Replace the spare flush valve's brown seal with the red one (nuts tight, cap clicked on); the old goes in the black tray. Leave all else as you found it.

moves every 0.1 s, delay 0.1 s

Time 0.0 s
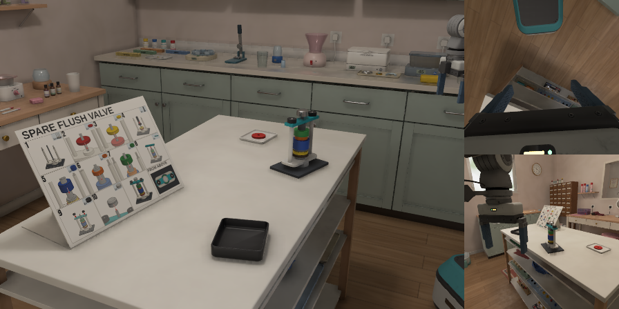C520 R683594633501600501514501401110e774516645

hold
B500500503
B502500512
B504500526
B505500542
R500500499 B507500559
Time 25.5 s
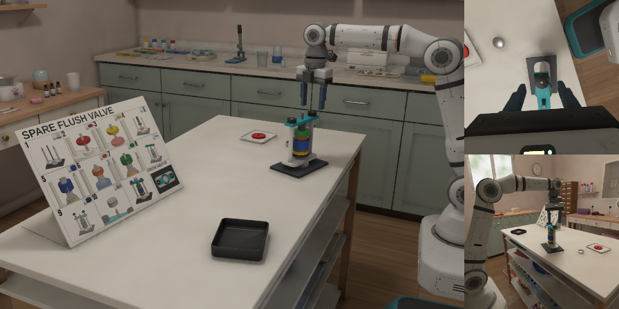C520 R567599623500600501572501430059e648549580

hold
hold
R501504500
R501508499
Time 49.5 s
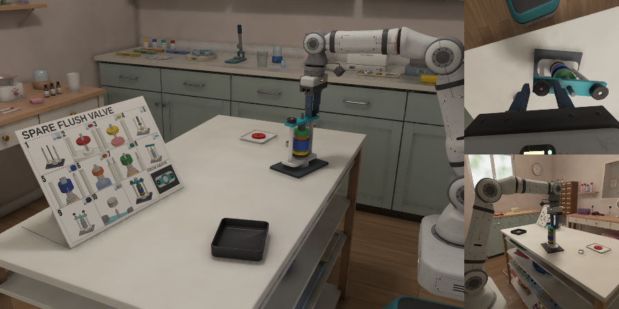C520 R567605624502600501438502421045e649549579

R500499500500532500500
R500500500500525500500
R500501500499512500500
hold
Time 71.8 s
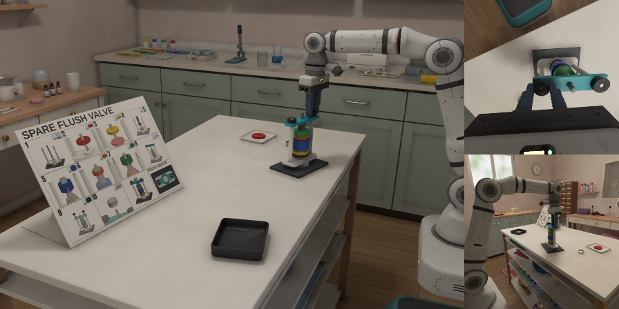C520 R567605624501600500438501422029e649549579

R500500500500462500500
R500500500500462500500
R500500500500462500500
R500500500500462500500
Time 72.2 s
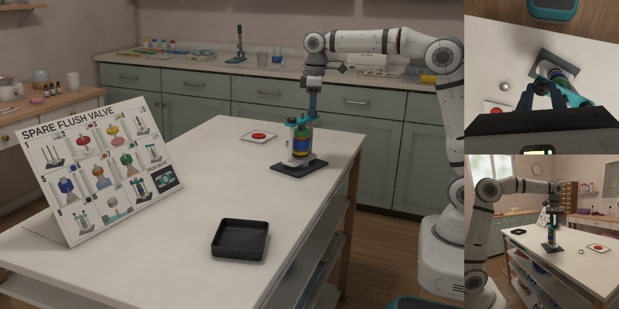C520 R567605624501600501488501401029e649549580

R500500500500462500500
R500500500500462500500
R500500500500462500500
R500500500500462500500
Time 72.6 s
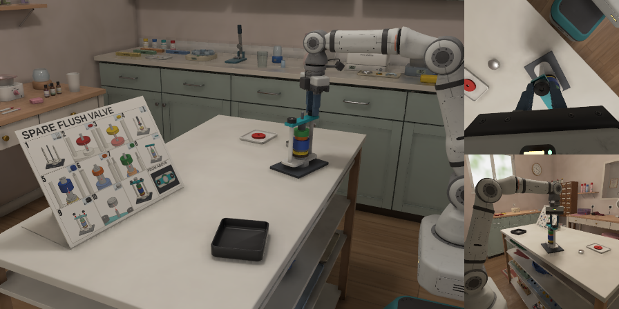C520 R567605624501600501542501409029e649549580

R500500500500462500500
R500500500500462500500
R500500500500462500500
R500500500500462500500
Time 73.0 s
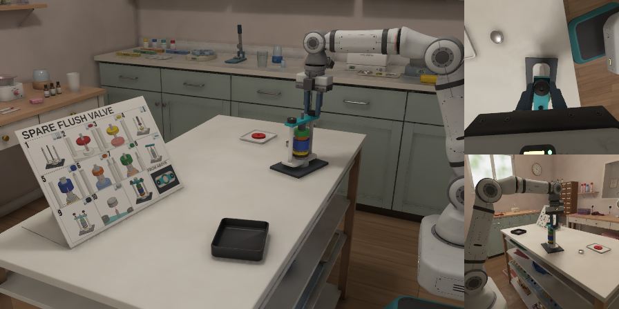C520 R567605623500600501583501445029e649549580

R500500500500462500500
R500500500500462500500
R500500500500462500500
R500500500500462500500
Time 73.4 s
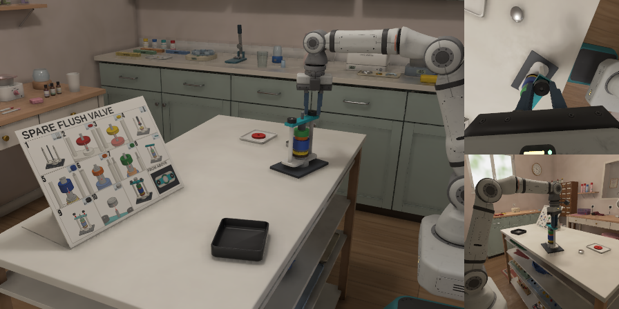C520 R567605623499600501600501497029e649549580

R500500500500462500500
R500500500500470500500
R500500500500485500500
hold
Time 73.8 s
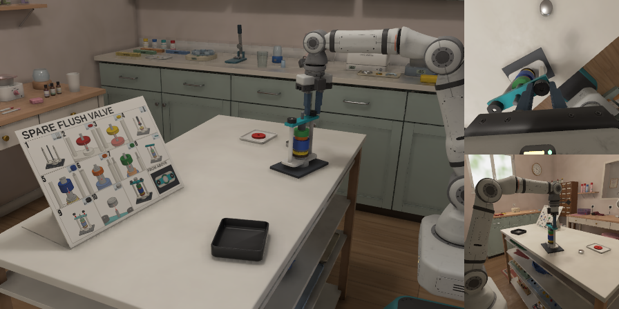C520 R567605624499600501591501542029e649549580

hold
hold
hold
R500499500
hold
hold
R500500500
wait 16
R500500500500500500516
hold
hold
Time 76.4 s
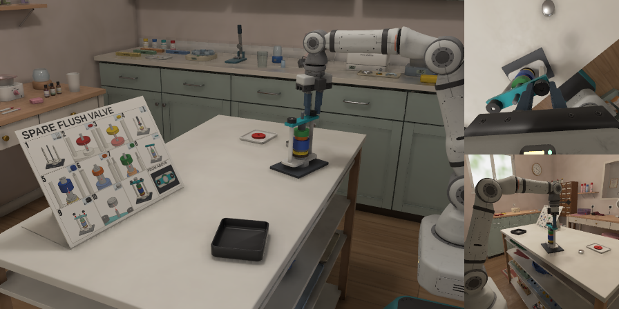C520 R567605624499600501590501543030e649549580

hold
hold
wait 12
R500500500500506500500
R500500500500518500500
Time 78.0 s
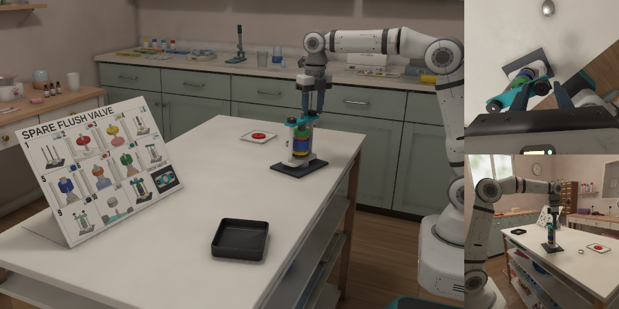C520 R567605624499600501590501543045e649549580

R500500500500528500500
R500499500500532500500
R501499500500532500500
R501500500500532500500
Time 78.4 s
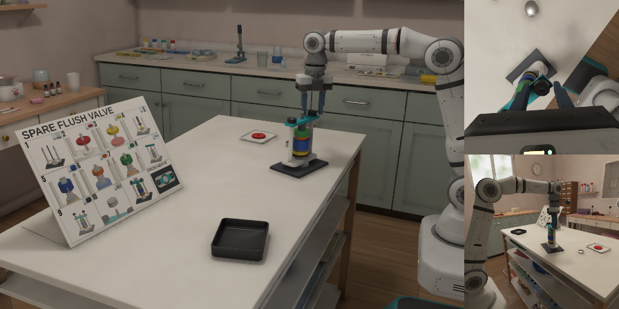C520 R567605624499600501600501510045e649549580

R500500500500532500500
R500500499500532500500
R500500499500531500500
R500500500500531500500
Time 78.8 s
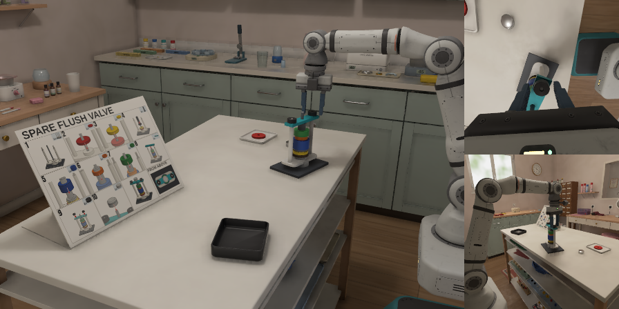C520 R567605623500600501593501464045e649549580

R499500500500532500500
R500500500500532500500
R500499500500532500500
R500499500500532500500
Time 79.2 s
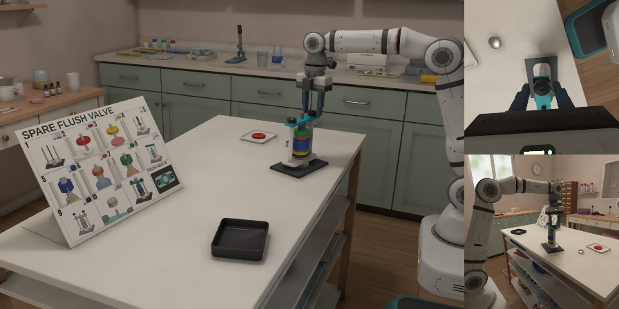C520 R567605623500600501568501426045e649549580

R500500500499532500500
R500500500499532500500
R500500501500532500500
R500500500500532500500
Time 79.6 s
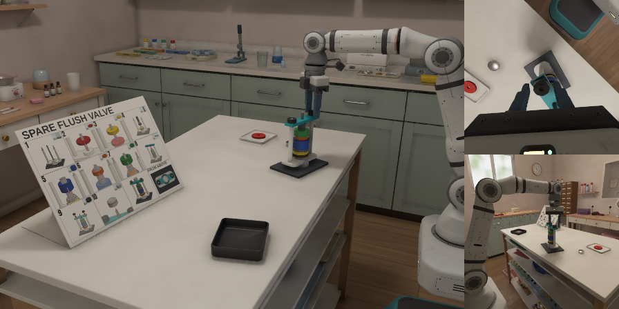C520 R567605624501600500527500404045e649549580

R501500500500532500500
R501500500500531500500
R500500500500531499500
R500499499500532500500
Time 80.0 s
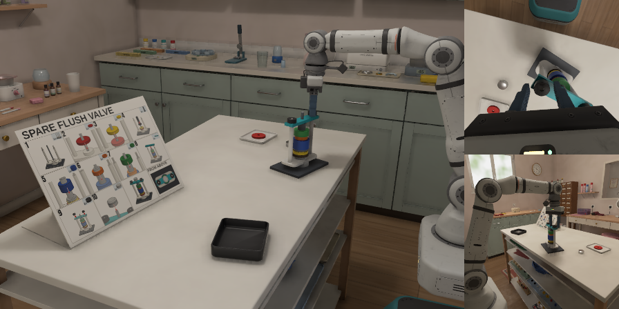C520 R567605624501600500487500401045e649549580

R500500500500532500500
R500499500500532500500
R500500500500532500500
R500500499500532500500
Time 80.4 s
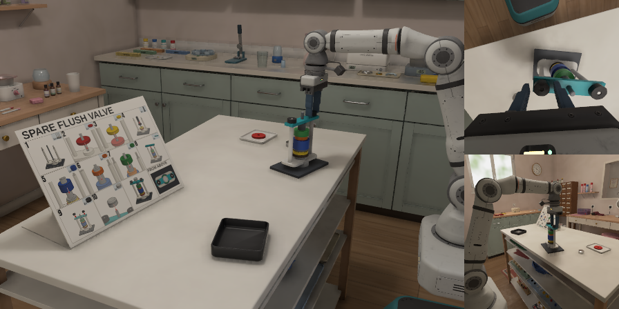C520 R567605624501600500439500421045e649549580

R501500499500532500500
R500500500500526500500
R500500500500514500500
R500499500
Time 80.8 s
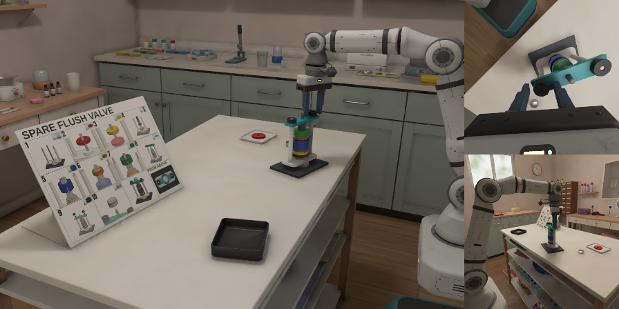C520 R567605624501600499411501454045e649549579

hold
hold
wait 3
R500500501500500500494
hold
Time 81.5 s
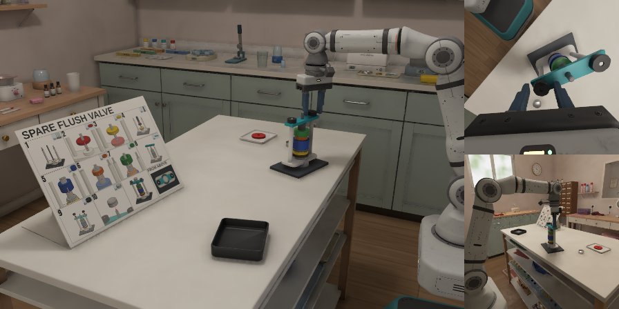C520 R567605624501600499410501457045e649549579

hold
R501500499500500500494
hold
R500500500500500500494
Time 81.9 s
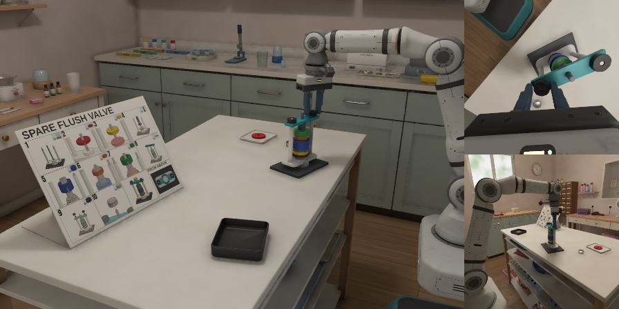C520 R567605624501600499410501457034e649549579

hold
R500500501500500500494
hold
R500499500500500500494
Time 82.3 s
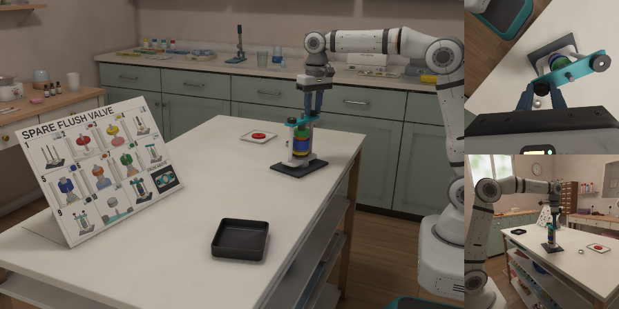C520 R567605624501600499410501457029e649549579

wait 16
R500499500500492500500
R500499500500477500500
R500499500500464500500
R500499500500459500500
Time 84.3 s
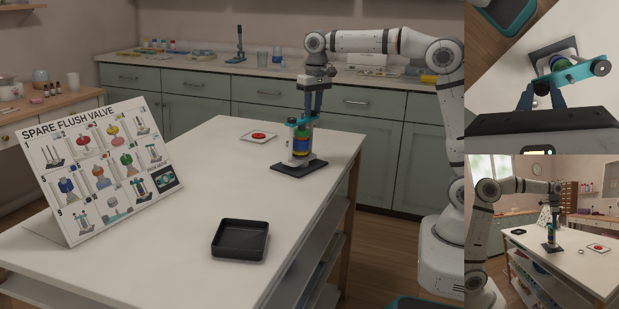C520 R567605624501600499417501445029e649549579

R500499500500459500500
R500499500500459500500
R500499500500459500500
R500499500500459500500
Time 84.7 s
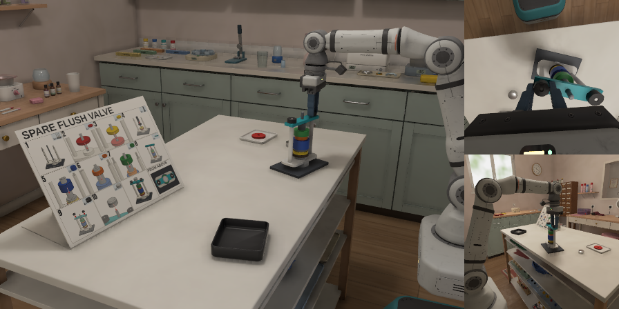C520 R567605624501600500462501408029e649549580

R500499500500459500500
R500499500500458500500
R500499500500458500500
R500499500500459500500
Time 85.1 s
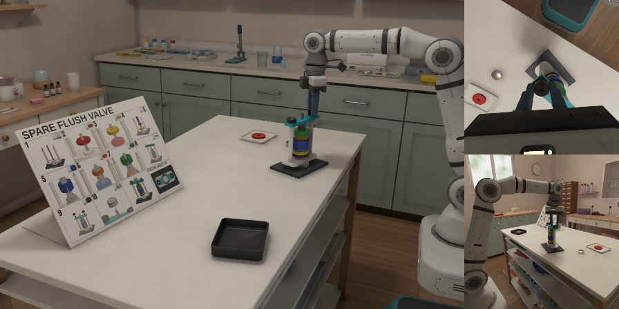C520 R567605624501600501521501402029e649549580

R500499500500459500500
R500499500500459500500
R500499500500459500500
R500499500500459500500
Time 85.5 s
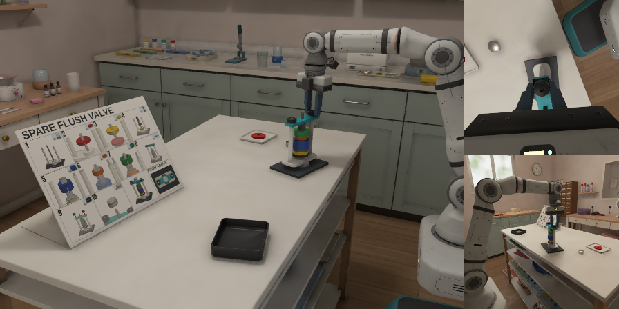C520 R567605624500600501572501431029e649549580

R500499500500459500500
R500499500500459500500
R500499500500458500500
R500499500500458500500
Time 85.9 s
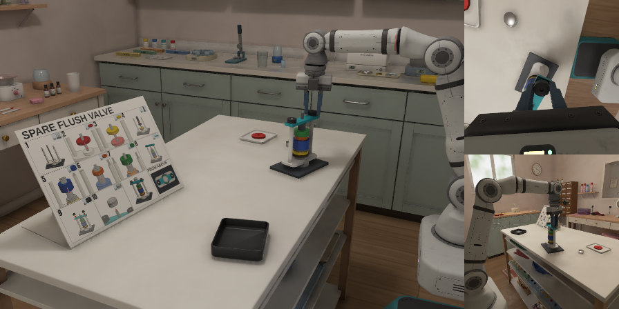C520 R567605624500600501599501483029e649549580

R500499500500459500500
R500499500500467500500
R500499500500482500500
hold
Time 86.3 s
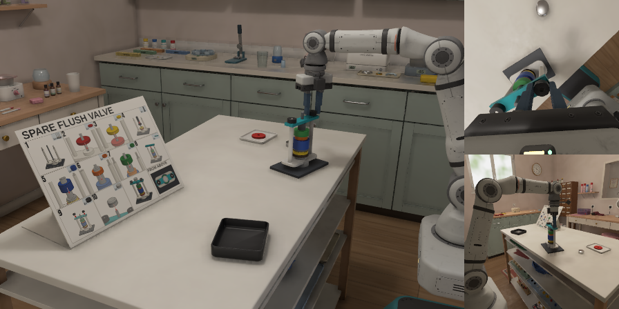C520 R567605624499600501592501538029e649549580

hold
R500500500
hold
R500499500
R501499500
R501498500
hold
R500500500
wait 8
R501500500
hold
hold
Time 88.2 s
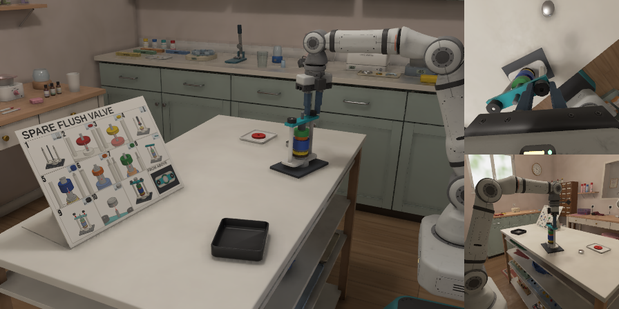C520 R567605624499600501590501543029e649549580

hold
R500500500
hold
hold
hold
R500500500500500500516
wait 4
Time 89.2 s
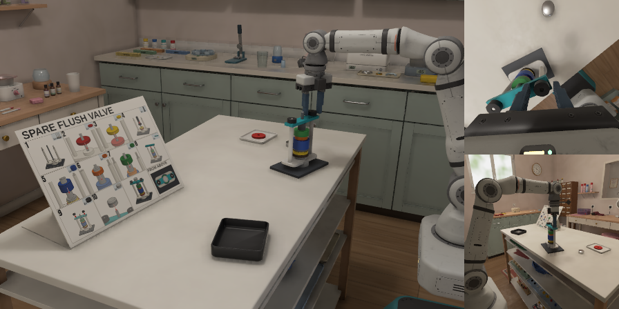C520 R567605624499600501590501543045e649549580

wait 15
R500499500
hold
hold
hold
R500500500500507500500
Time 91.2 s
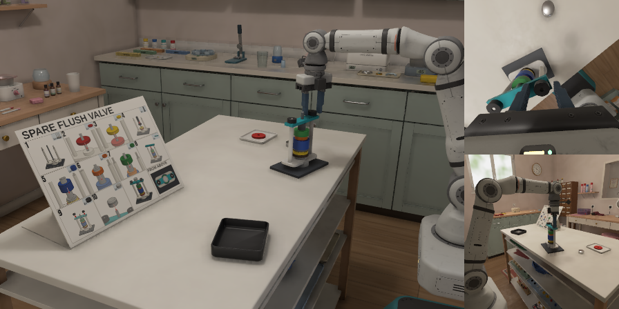C520 R567605624499600501590501543045e649549580

R501499500500519500500
R501499499500528500500
R500500499500532500500
R500500500500532500500
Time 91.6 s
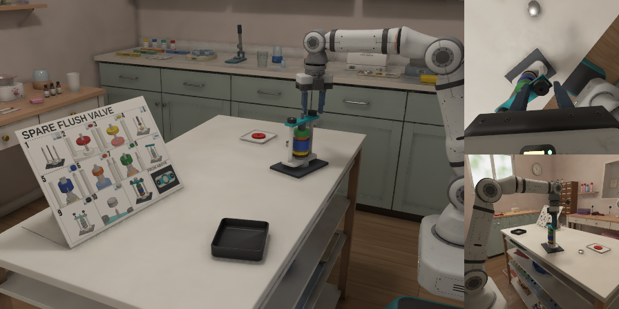C520 R568604623499600501599501515045e649549580

R500500500500532500500
R500499500500532500500
R500500500500532500500
R500500500500532500500
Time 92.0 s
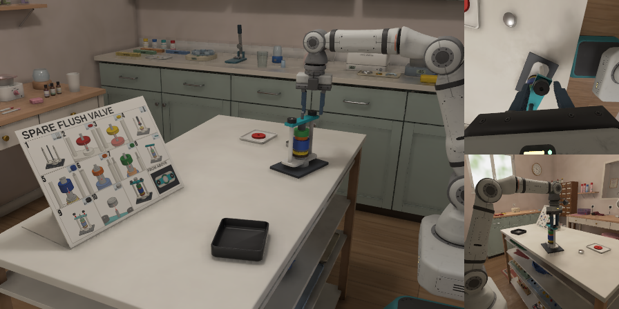C520 R567604623500600501595501469045e649549580

R500500500500532500500
R500500500500532500500
R500500500500532500500
R500500500500532500500
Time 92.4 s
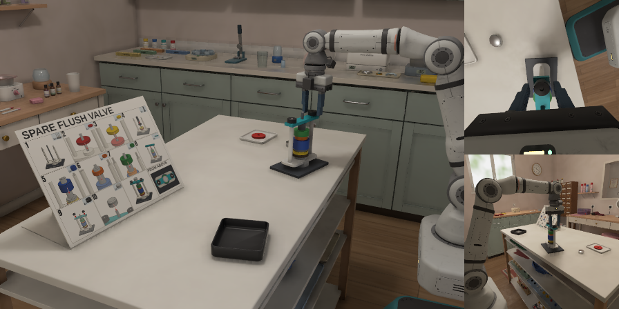C520 R567605624500600501571501429045e649549580

R500499500500532500500
R500500500500532500500
R500500500500531500500
R500500500499531500500
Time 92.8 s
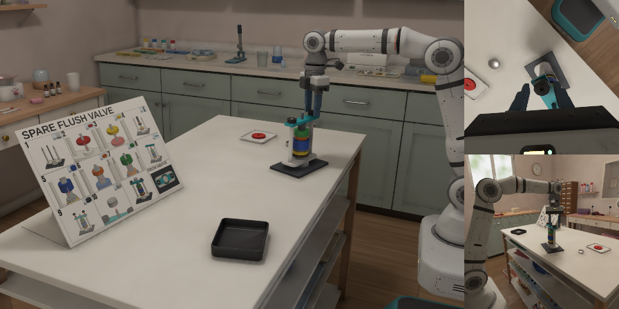C520 R567605624501600501531501405045e649549580

R500500500499532500500
R500500500500532500500
R500500499500532500500
R500499499500532500500
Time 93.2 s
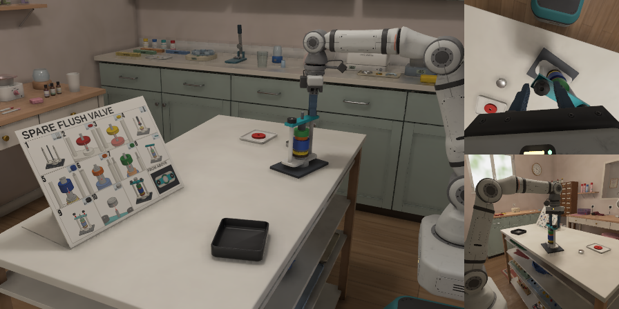C520 R567605624501600500486500401045e649549580

R501499500500532500500
R500500500500532500500
R500500500500532500500
R500500500500532500500
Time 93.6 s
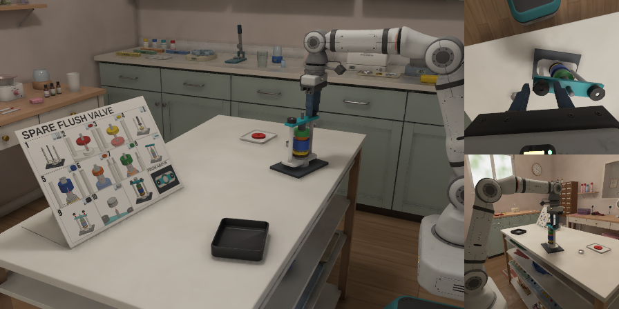C520 R567605624501600499442500418045e649549580

R501500500500531500500
R501500500500531500500
R500500500500525500500
R500499500500513500500
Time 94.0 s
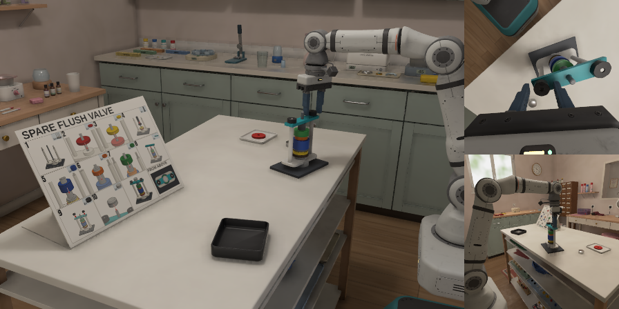C520 R567605624501600499413500451045e649549579

hold
hold
R500500500
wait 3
R500500500500500500494
hold
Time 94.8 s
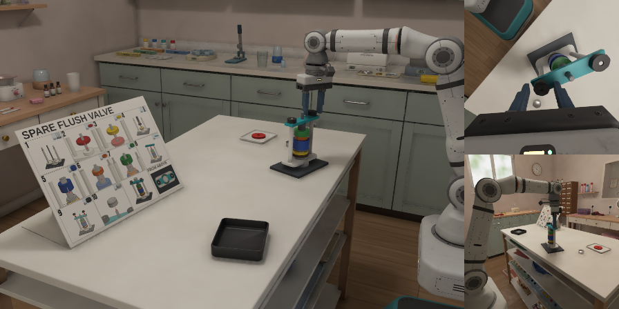C520 R567605624501600499410500457045e649549579

hold
R500500500500500500494
R500500500500500500494
R500500500500500500494
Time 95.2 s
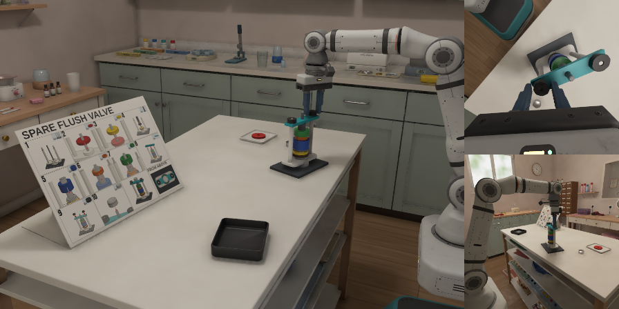C520 R567605624501600499410500457033e649549579

R500499500500500500494
R500499500500500500494
hold
R500499500500500500494
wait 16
R500499500500491500500
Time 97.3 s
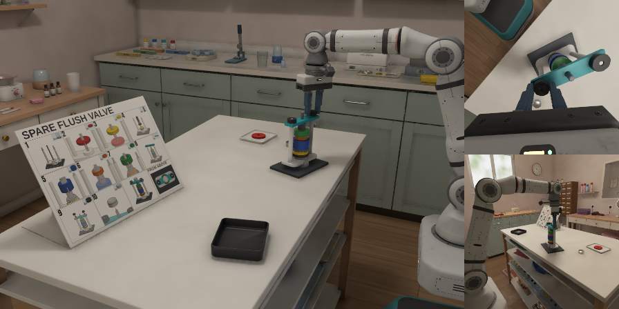C520 R567605624501600499410500457029e649549580

R500499500500475500500
R500499500500463500500
R500499500500459500500
R500499500500459500500
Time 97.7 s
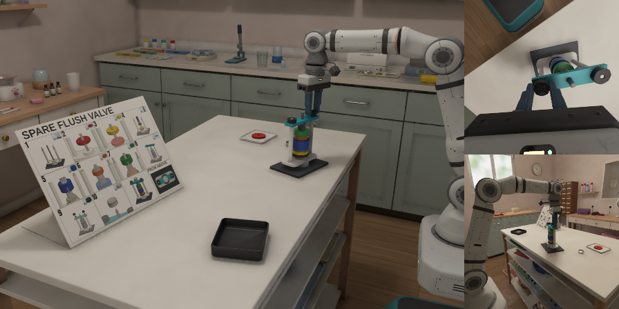C520 R567605624501600499427500432029e649549580

R500499500500459500500
R500499500500459500500
R500499500500459500500
R500499500500459500500
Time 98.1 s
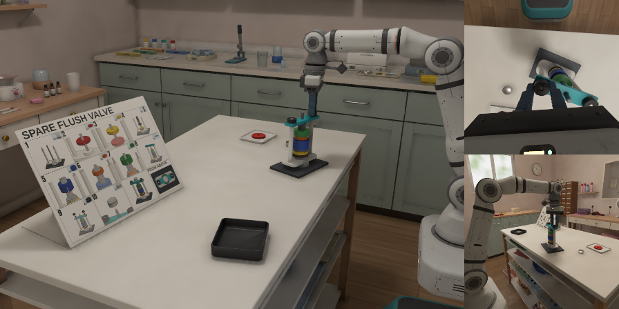C520 R567605624501600500478500403029e649549580

R500499500500459500500
R500499500500459500500
R500499500500459500500
R500499500500458500500
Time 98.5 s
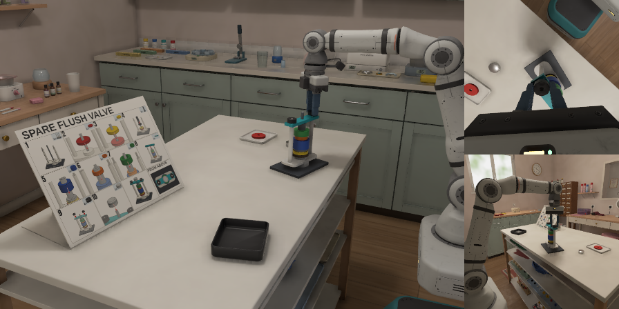C520 R567605624501600501536500407029e649549580

R500499500500458500500
R500499500500459500500
R500499500500459500500
R500499500500459500500
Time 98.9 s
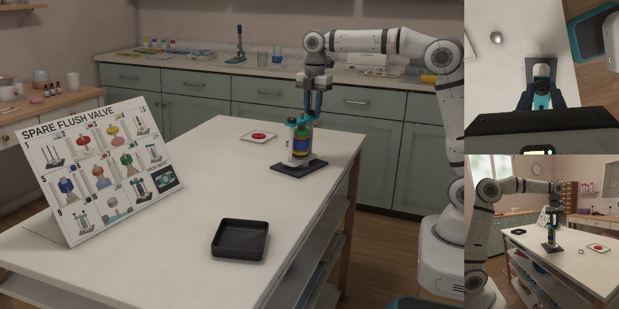C520 R567605623501600501578500438029e649549580

R500499500500459500500
R500499500500459500500
R500499500500459500500
R500499500500459500500
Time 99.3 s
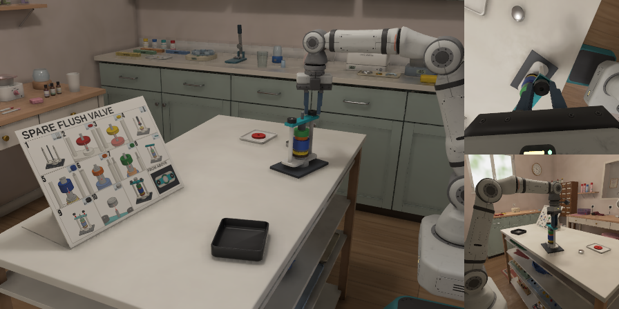C520 R567605623500600501600500500029e649549580

R500499500500467500500
R500499500500483500500
hold
hold
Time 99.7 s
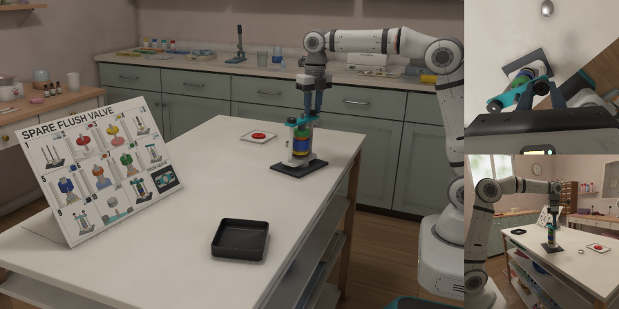C520 R568604623499600501590500543029e649549579

R500500500
hold
R500499499
hold
R500500500
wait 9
R500500499
hold
hold
hold
hold
R500500500
hold
hold
R500500500500500500516
hold
hold
hold
hold
hold
hold
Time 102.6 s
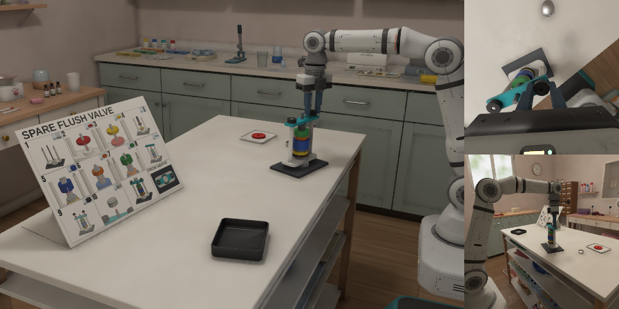C520 R568604623499600501590500543029e649549579

hold
hold
hold
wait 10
R500500500500504500500
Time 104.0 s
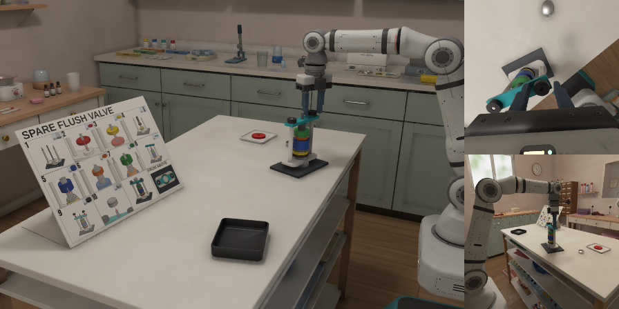C520 R567605623499600501590500543045e649549580

R500500500500515500500
R500500500500526500500
R500499500500531500500
R501499500500532500500
